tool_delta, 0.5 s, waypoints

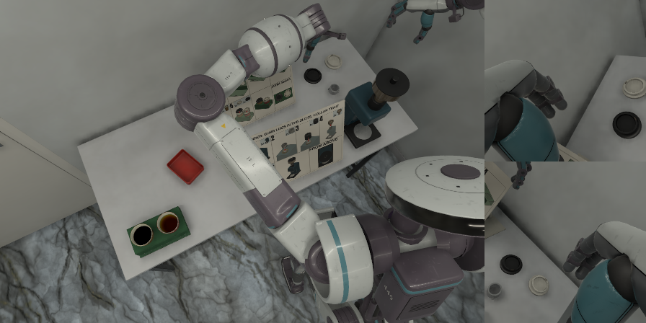R 596 868 828, 1 100 -2, -71 2 70, 89, tips 21 4 153, 30 113 155, 6 114 154. L 257 932 810, 0 100 -1, -15 -1 -99, 90, tips 21 -4 153, 30 -115 154, 6 -113 154. Base. Camera 2030, 1 94 35, 100 -1 0

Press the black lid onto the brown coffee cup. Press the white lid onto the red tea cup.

R482638656499500485501t500499500i500500500m500500500 L580395663501500481500t500501500i500502500m500501500
